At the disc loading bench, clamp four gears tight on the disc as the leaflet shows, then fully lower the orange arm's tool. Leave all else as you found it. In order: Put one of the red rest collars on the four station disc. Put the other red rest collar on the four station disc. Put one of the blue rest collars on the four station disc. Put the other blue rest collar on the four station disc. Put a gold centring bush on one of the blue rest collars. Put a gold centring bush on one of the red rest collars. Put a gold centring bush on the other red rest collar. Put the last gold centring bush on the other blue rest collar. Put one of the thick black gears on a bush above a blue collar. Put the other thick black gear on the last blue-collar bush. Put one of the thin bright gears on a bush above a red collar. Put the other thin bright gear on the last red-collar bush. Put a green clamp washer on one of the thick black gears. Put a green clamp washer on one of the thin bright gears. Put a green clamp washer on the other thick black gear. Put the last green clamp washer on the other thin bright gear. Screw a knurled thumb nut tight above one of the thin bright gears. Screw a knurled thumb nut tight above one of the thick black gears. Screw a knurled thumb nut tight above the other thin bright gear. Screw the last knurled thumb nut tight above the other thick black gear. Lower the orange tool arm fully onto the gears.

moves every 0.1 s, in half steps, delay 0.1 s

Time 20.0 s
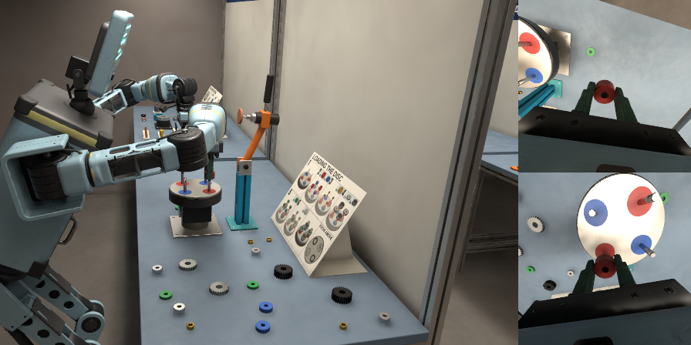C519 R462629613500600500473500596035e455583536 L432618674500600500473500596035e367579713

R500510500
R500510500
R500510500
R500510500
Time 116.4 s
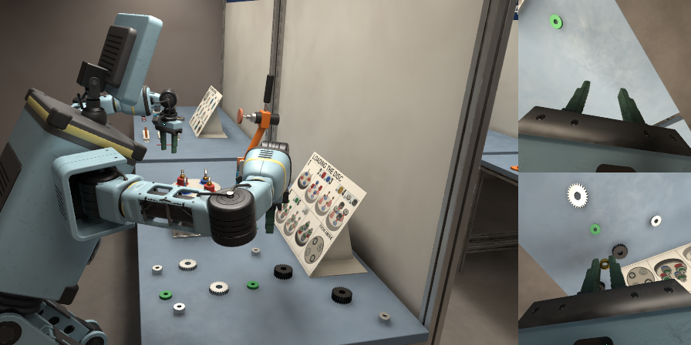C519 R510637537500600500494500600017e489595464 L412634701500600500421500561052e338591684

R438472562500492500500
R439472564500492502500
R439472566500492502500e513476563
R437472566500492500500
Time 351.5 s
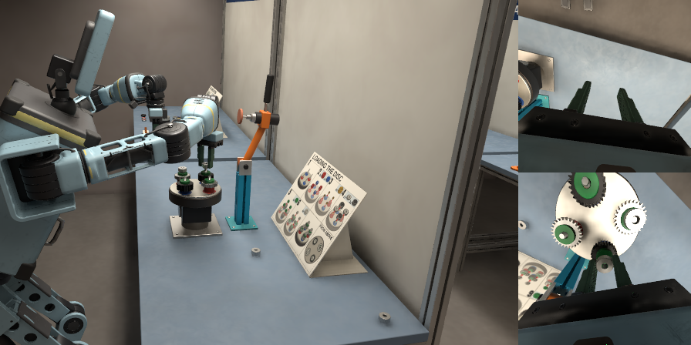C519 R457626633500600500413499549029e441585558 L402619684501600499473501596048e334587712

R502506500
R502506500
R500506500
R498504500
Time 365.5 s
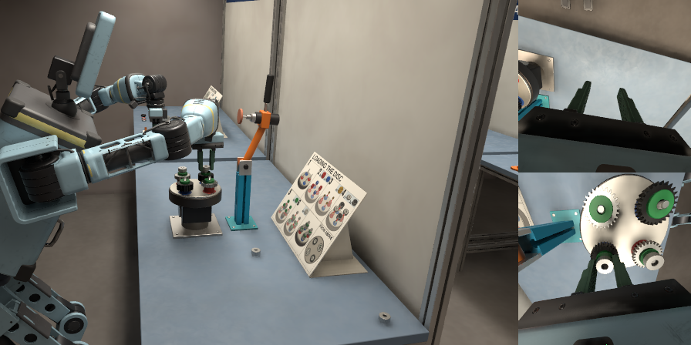C519 R457629633500600501407501464029e441583557 L402619684501600499473501596048e334588712

hold
R498498500500506502500
hold
hold
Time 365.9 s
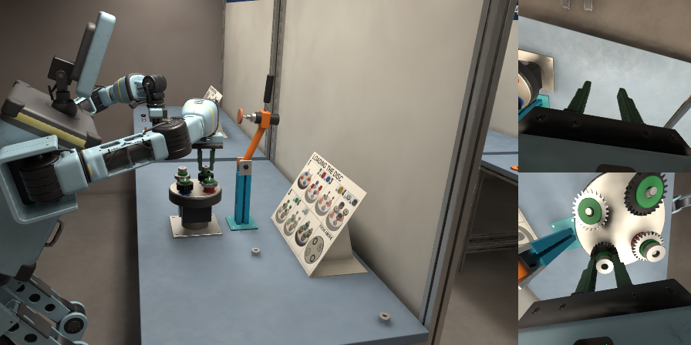C519 R457629633500600501403500478029e441582557 L402619684501600499473501596048e334588712

R499498502500500502514
R499498502500500502509
hold
hold
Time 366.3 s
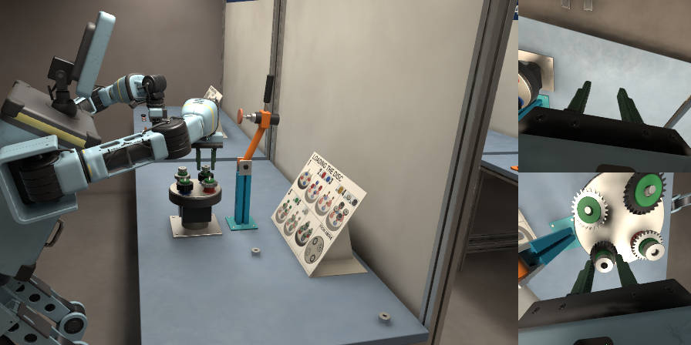C519 R457629633500600501403500478038e441582557 L402619684501600499473501596048e334588712

R501502498500492500500
R500500498500474500500
R500500500500454500500
R500500500500430498500
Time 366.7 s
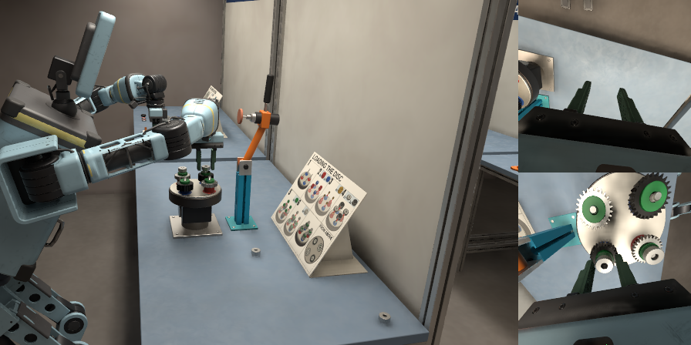C519 R457629633499600501406500465038e441583557 L402619684501600499473501596048e334588712

R500502500500412498500
R500502500500400500500
R500500500500392500500
R500500500500390500500
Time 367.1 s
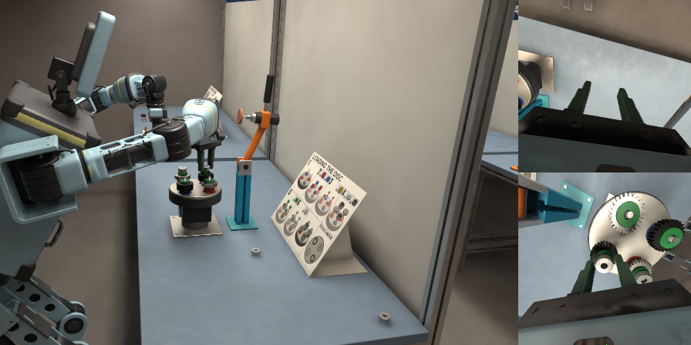C519 R457629633499600501449500414038e441584557 L402619684501600499473501596048e334588712

R498500500500392498500
R500500500501390498500
R500498500502390500500
R500500500500392500500
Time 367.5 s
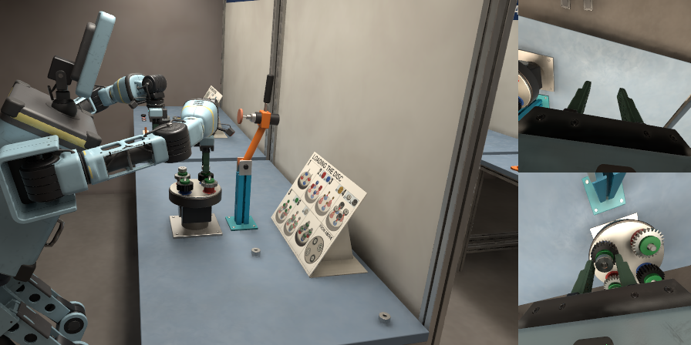C519 R457629633500600501528501404038e441585557 L402619684501600499473501596048e334588712

R500500500500390498500
R500500500500390498500
R500500498500392500500
R500500500500392500500
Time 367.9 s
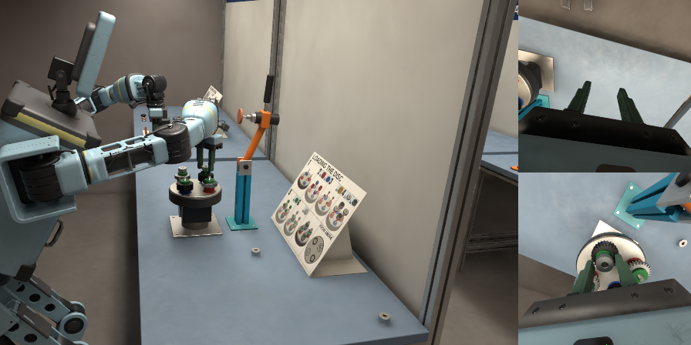C519 R457629633500600500589500455038e442585558 L402619684501600499473501596048e334588712

R500500500500390500500
R500500500500390500500
R500500500500390500500
R500500500502392500500
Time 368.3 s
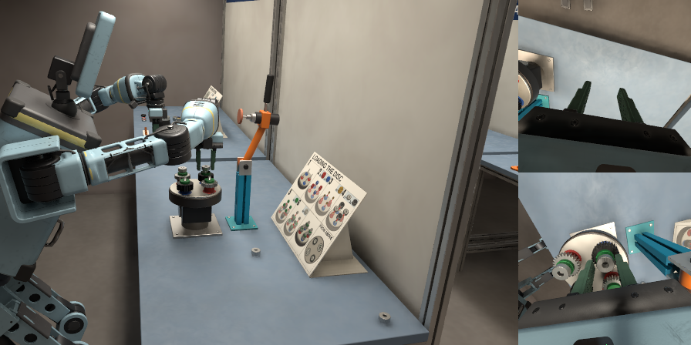C519 R457629633500600500594500534038e442586558 L402619684501600499473501596048e334588712

R500500500502392500500
R502500500500390498500
R502500500500390498500
R500500500500390500500
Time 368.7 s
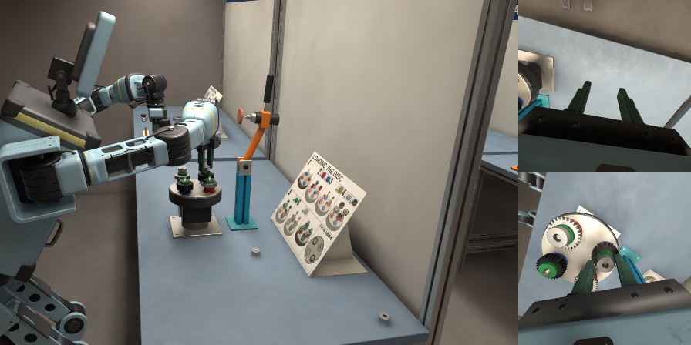C519 R457629633500600501540499592038e442587558 L402619684501600499473501596048e334588712

R500500500500390500500
R500500500500392498500
R500500500500394498500
R500502500500400500500
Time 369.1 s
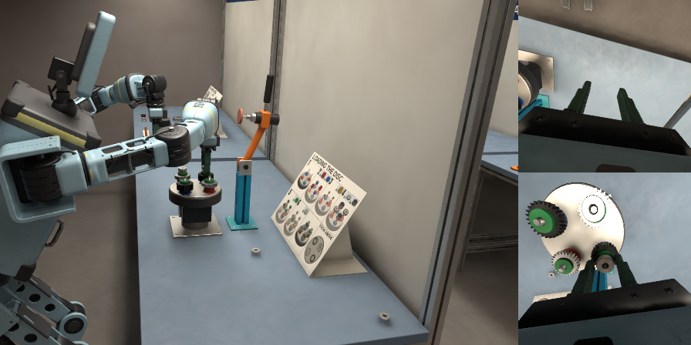C519 R457629633500600501461499592038e442587558 L402619684501600499473501596048e334588712

R500502500500412500500
R500500500500432500500
R500500502500450500500
R500502502500462500500
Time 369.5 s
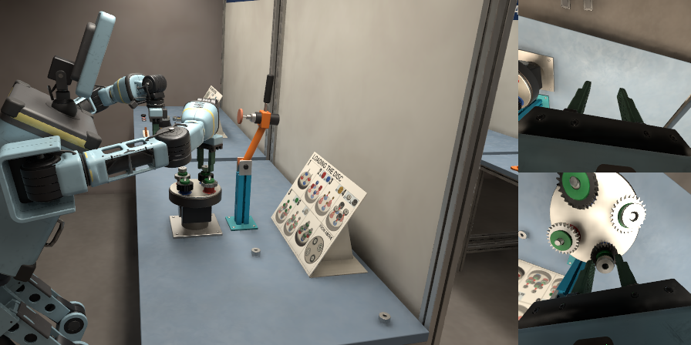C519 R457629633500600501416499554038e442588558 L402619684501600499473501596048e334588712

R500502500500470500500
hold
R500500500
R500500500500500500462
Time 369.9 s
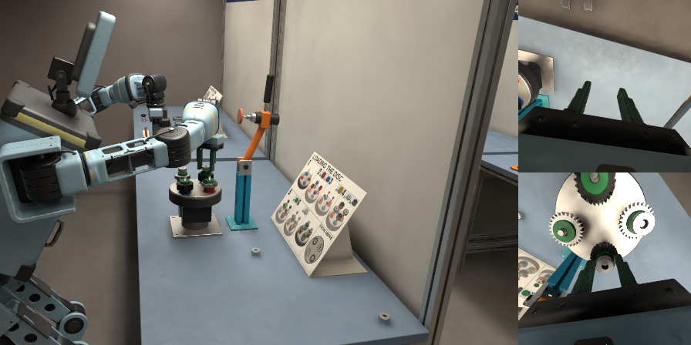C519 R457629633499600501408499539038e442588558 L402619684501600499473501596048e334588712

hold
hold
R500500500
hold
R500500500500514500500
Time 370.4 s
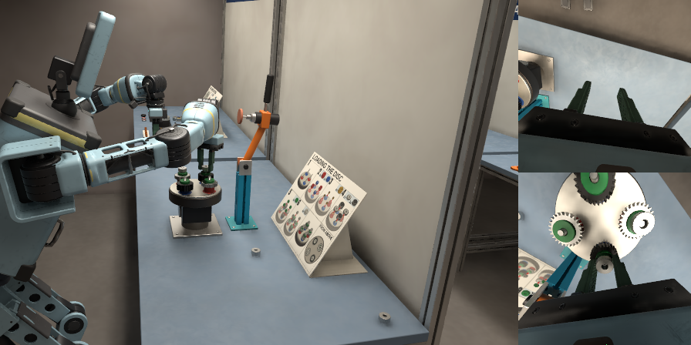C519 R457629633499600501408499539029e442588558 L402619684501600499473501596048e334588712

R500500500500534500500
R500500500500558500500
R500500500500576500500
R500500500500590500500
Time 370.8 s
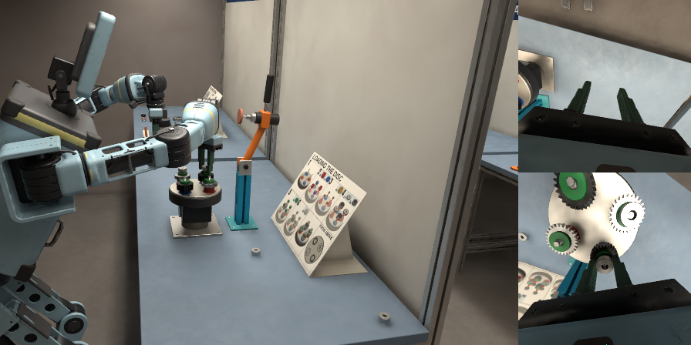C519 R457629633500600501425499566029e442588558 L402619684501600499473501596048e334588712

R500500500500600500500
R500500500500604500500
R500500500500604502500
R500500498500604502500
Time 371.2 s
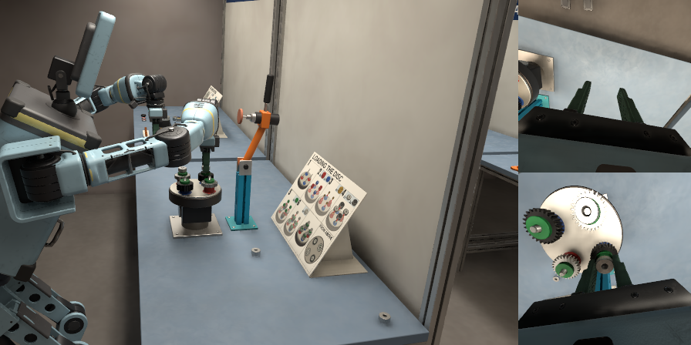C519 R457629633500600501489499599029e442588558 L402619684501600499473501596048e334588712

R500500498500604502500
R500500498500604502500
R500500498500604502500
R500500498500604502500
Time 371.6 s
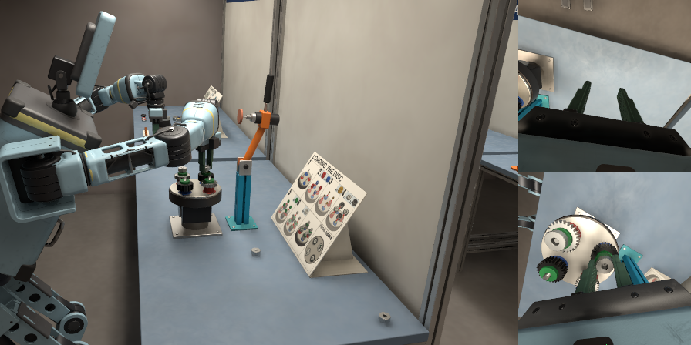C519 R457629633500600501562499579029e442587558 L402619684501600499473501596048e334588712

R500500498499604502500
R500500498499606502500
R500500498498604500500
R500498498499604502500
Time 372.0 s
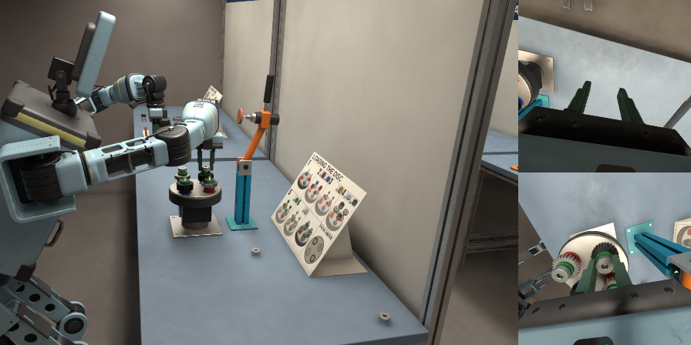C519 R457629633500600501599500513029e442587558 L402619684501600499473501596048e334588712

R500498498500604502500
R498498499500604502500e500490500
R498500499500604502500
R498500499500604502500
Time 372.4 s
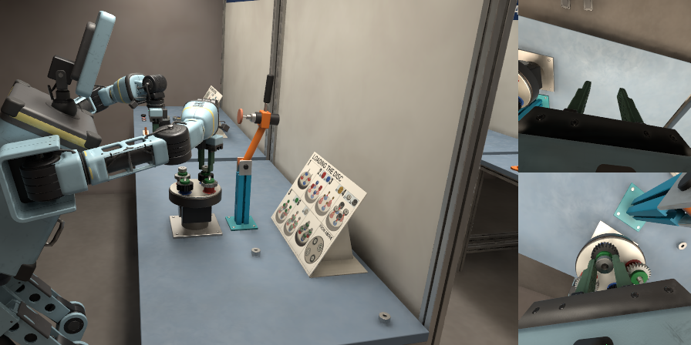C519 R457629633501600501580500440029e442586558 L402618684501600499473501596048e334588712

R498498499500604502500
R498498499500604502500
R498498499501604504500
R498498499501604504500
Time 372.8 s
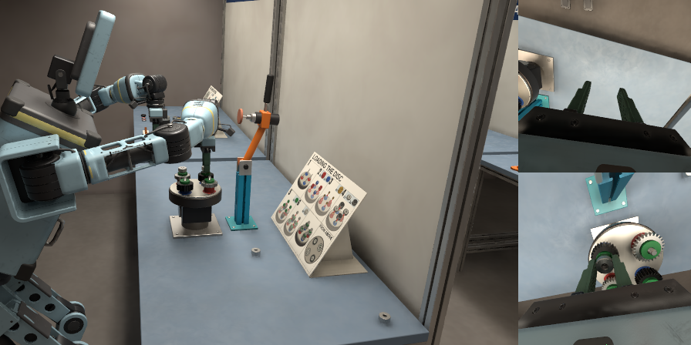C519 R457629633501600501514500401029e441585557 L402619684501600499473501596048e334588712

R498498499500604502500
R498498499500604502500
R498498499500604502500
R498498499500598502500
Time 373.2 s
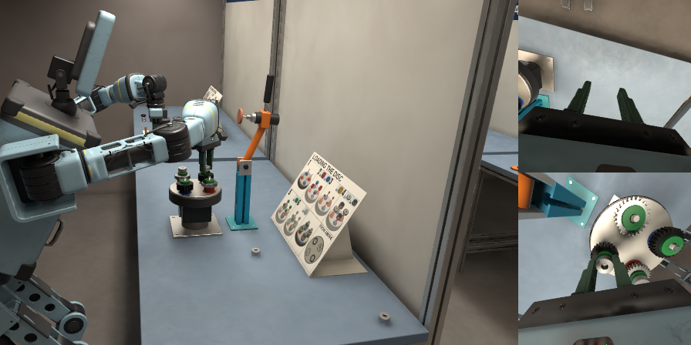C519 R457629633500600501441501419029e441584557 L402619684501600499473501596048e334588712

R498498499500592502500
R498498499500574502500
R498498500500554502500
R498498500500532500500
